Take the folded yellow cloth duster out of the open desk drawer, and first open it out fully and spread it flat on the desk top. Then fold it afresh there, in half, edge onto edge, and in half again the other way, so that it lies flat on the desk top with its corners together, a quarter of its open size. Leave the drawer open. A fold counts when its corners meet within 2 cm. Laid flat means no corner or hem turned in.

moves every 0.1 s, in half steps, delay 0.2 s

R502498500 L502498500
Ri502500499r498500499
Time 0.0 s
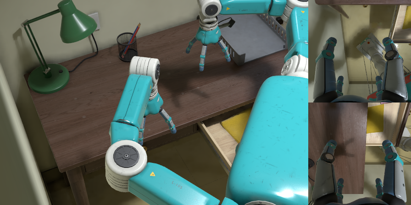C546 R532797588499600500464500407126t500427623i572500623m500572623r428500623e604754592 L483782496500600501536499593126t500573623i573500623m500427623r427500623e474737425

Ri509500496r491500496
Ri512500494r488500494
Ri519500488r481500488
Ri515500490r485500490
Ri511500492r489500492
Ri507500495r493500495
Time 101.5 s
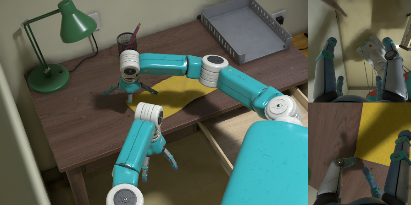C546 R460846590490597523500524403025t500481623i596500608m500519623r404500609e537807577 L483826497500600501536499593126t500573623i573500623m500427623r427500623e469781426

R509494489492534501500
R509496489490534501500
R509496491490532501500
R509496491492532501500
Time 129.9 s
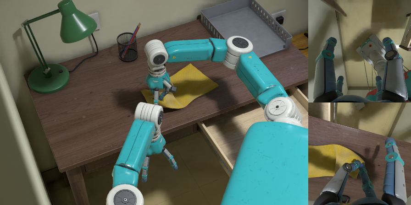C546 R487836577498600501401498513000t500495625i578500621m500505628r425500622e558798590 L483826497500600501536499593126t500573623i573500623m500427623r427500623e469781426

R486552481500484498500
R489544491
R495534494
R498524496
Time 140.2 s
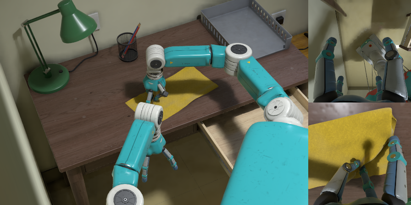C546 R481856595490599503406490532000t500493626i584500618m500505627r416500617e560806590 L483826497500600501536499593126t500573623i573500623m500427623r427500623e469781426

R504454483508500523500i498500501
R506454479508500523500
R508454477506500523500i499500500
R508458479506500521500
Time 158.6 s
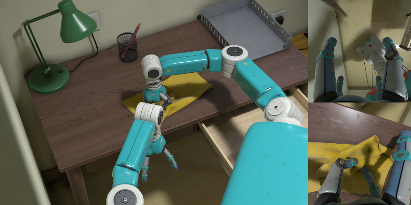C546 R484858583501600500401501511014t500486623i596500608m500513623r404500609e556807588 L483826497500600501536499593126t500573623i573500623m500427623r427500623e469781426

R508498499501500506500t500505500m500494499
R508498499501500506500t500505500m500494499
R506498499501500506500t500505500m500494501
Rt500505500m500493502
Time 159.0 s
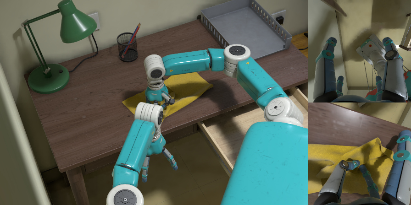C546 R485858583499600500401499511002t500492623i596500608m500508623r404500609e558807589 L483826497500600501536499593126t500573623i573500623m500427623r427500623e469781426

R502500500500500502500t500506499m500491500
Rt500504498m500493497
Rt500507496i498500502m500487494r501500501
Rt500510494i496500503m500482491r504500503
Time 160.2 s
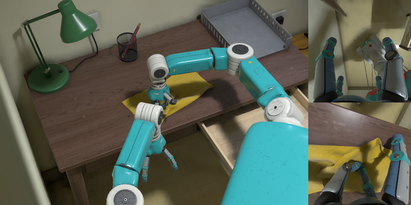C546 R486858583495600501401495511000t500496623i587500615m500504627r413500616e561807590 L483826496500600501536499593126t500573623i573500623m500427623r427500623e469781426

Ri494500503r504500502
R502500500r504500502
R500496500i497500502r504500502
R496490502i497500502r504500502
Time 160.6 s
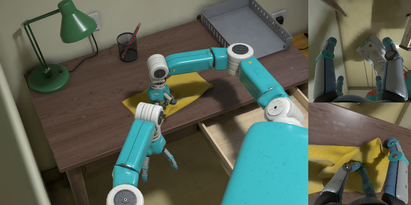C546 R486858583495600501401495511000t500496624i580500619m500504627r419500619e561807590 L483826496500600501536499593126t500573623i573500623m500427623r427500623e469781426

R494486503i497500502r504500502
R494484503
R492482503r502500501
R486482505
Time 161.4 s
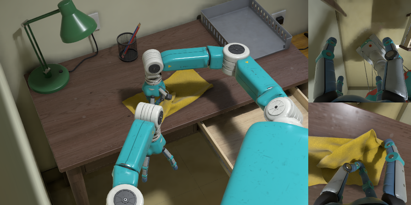C546 R482853584496600500401496511000t500497624i576500622m500504627r424500622e557805589 L483826497500600501536499593126t500573623i573500623m500427623r427500623e469781426

Rt500500499i513500492m500499496r486500492
Ri515500491r485500491
Rt500502498i511500492m500495495r489500492
Rt500503498i506500496m500493495r494500496
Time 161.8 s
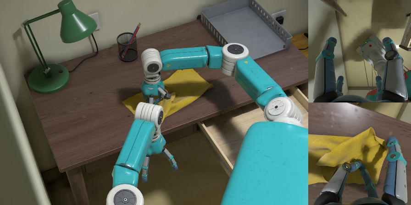C546 R481853585496600500401496511000t500496623i584500618m500506626r416500617e556805588 L483826497500600501536499593126t500573623i573500623m500427623r427500623e469781426

Ri500500499m500492495r499500500
R502498502500504498500t500502499i499500501m500493496
R507498505497514490500t500495500i501500500m500501498r501500500
R509498509494522484500t500486501i504500497m500510499r497500497
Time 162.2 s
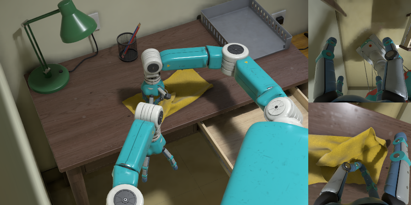C546 R481853585496600500401496511000t500497622i591500613m500506624r408500612e556805589 L483826497500600501536499593126t500573623i573500623m500427623r427500623e469781426

R511500511496526482500t500483500i505500496m500515499r497500497
R511500511496526482500t500487501r496500497
R509502509496524484500m500508500
R507502507497520488500
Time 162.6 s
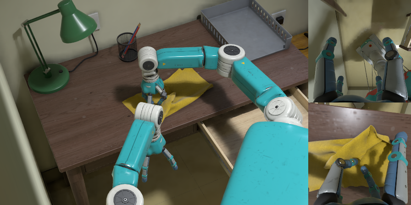C546 R483853587507600497404508528019t500483623i594500611m500515623r410500614e552805587 L483826497500600501536499593126t500573623i573500623m500427623r427500623e469781426

Rr497500497
Rr497500497
Rt500501500m500499500r497500497
Rr498500498
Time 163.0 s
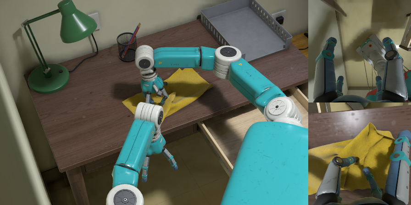C546 R484854588514599494409515538028t500479623i596500609m500520623r407500611e549805586 L483826497500600501536499593126t500573623i573500623m500427623r427500623e469781426

R502498500
R502502500
R502504502r498500498
R500506502r498500498
R500506502r496500496
R500506502
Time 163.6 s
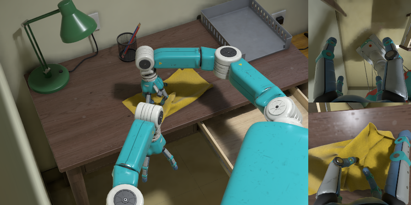C546 R484855589514599494409515538026t500480623i596500609m500520623r408500612e549805586 L483826497500600501536499593126t500573623i573500623m500427623r427500623e469781426

R502504502
R502504500
R502506500
R502506500
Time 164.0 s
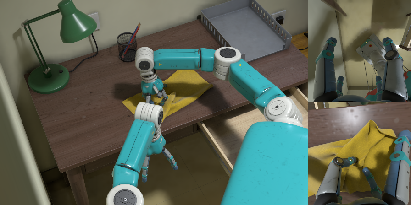C546 R484857589514599494409515538026t500480623i596500609m500520623r408500612e549806585 L483826497500600501536499593126t500573623i573500623m500427623r427500623e469781426

R502506500
R502506498
R502496500
Rm500502501
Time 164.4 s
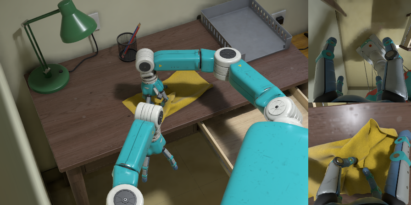C546 R484858589514599494409515538025t500480623i596500609m500519623r408500612e549807585 L483826497500600501536499593126t500573623i573500623m500427623r427500623e469781426

Rm500502501
hold
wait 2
R502498498505500512500
R504500498510500521500
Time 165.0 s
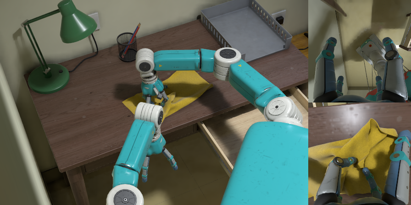C546 R484858589514599494409515538025t500480623i596500609m500519623r408500612e549807585 L483826497500600501536499593126t500573623i573500623m500427623r427500623e469781426

R504500498508500515500
R502498498503500506500
hold
hold
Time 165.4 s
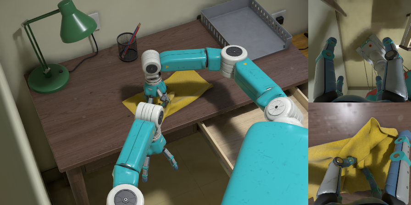C546 R484859589504600499408504538026t500480623i596500609m500520623r408500612e555807588 L483825497500600501536499593126t500573623i573500623m500427623r427500623e469781426

hold
Rt500505500m500495500
R502500500
R504500498t500505500m500495500
R506498497t500505500m500495500
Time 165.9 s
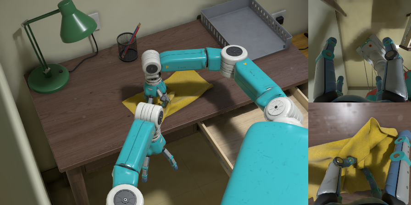C546 R484859589504600499408504538025t500481623i596500609m500519623r408500612e555807588 L483826497500600501536499593126t500573623i573500623m500427623r427500623e469781426

R508498497500500498500t500505500m500495500
R508500497t500505500m500494500
R508500497500500498500t500505500m500494500
R508500497t500505500m500494500
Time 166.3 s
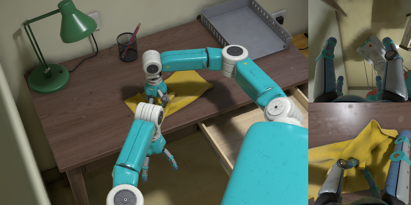C546 R485859589504600499408504538012t500488623i596500609m500514624r408500612e556807588 L483826497500600501536499593126t500573623i573500623m500427623r427500623e469781426

R508500497500500500500t500505500m500494500
R508498497500500504500t500505500m500493499
R508498497t500506499m500492501
R506500497502500504500t500506499m500491500
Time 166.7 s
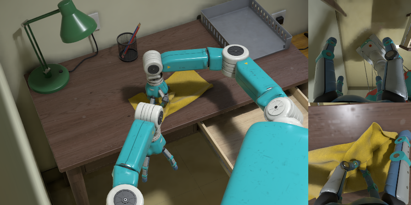C546 R486859588505600499408505538001t500493624i596500609m500508624r408500612e557807589 L483826497500600501536499593126t500573623i573500623m500427623r427500623e469781426

Rt500504498m500493496
Rt500509495i499500501m500487493r497500497
Rt500513492i496500503m500481490r499500500
Rt500514493i493500506m500478490r503500502
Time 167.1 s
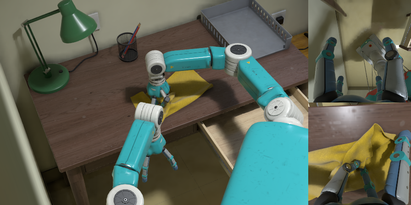C546 R487858588502600500408501538000t500494626i596500609m500506627r408500612e559806590 L483826496500600501536499593126t500573623i573500623m500427623r427500623e469781426

Rr504500503
Rt500514492i495500504r505500504
Ri494500504r506500504
Rm500480489
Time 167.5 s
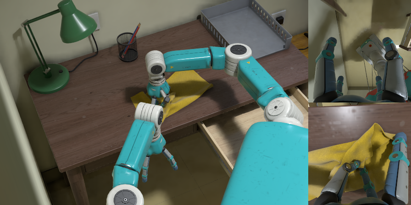C546 R487858588502600500408502538000t500494626i591500613m500504627r410500614e559806590 L483826496500600501536499593126t500573623i573500623m500427623r427500623e469781426

Ri496500503
Ri495500503r504500502
Rr505500503
Ri498500501
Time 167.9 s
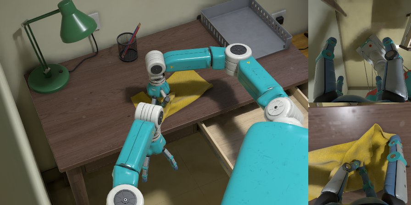C546 R487858588502600500408502538000t500494625i585500617m500504627r416500618e559806590 L483826496500600501536499593126t500573623i573500623m500427623r427500623e469781426

Ri498500501r504500502
Ri498500501r502500501
R502500500
R500494502i498500501r501500500
R496490502i498500501
R494484501r502500500
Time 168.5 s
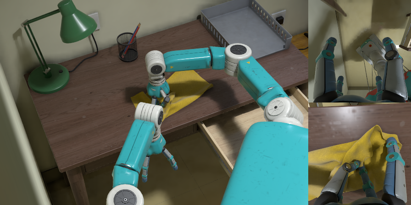C546 R487858588502600500408502538000t500494625i580500620m500504627r422500621e559806590 L483826497500600501536499593126t500573623i573500623m500427623r427500623e469781426

R492482501r502500501
R490480503i499500500
R486480503
R482480504i498500500
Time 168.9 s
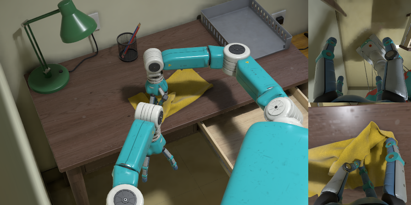C546 R485855588502600500408502538000t500494625i579500621m500504627r424500621e557805589 L483826497500600501536499593126t500573623i573500623m500427623r427500623e469781426

R486486503i498500501
R494492501
hold
hold
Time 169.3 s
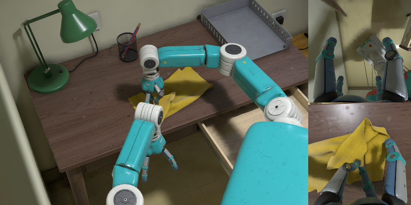C546 R482852589502600500408502538000t500494625i576500621m500504627r425500622e554804588 L483826497500600501536499593126t500573623i573500623m500427623r427500623e469781426

R498496500500500502500
R481490508503500508500
R463484516505500514500
R454484519506498518500
R452488521506498518500
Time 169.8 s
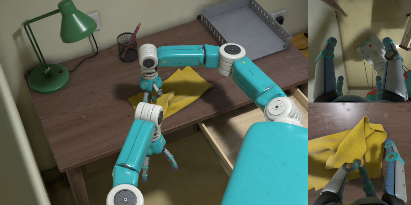C546 R479851590498600501408498538000t500494625i576500622m500504627r425500622e553804587 L483826497500600501536499593126t500573623i573500623m500427623r427500623e469781426

R454500523505498514500
R456510522505498510500
R462516520505500508500
R468518517503500508500
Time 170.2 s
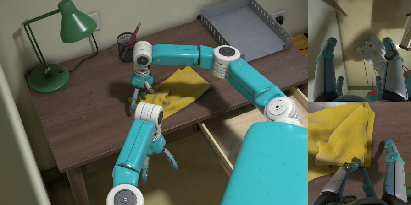C546 R468851595488599505408487536000t500494625i576500622m500504627r425500622e548804585 L483826497500600501536499593126t500573623i573500623m500427623r427500623e469781426

R477520512
R487518509
R496510504
hold
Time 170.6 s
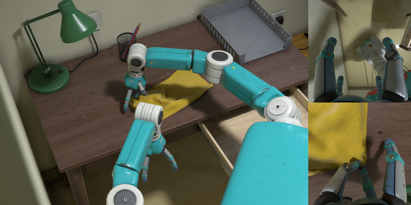C546 R461855599484599506408483536000t500494625i576500622m500504627r425500622e541806581 L483826497500600501536499593126t500573623i573500623m500427623r427500623e469781426

hold
hold
R500498500
R500504502
R498508502
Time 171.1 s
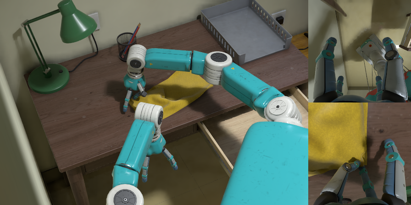C546 R461856599484598506408483536000t500494625i576500622m500504627r425500622e541806580 L483826497500600501536499593126t500573623i573500623m500427623r427500623e469781426

R500506502
R500502500
hold
hold
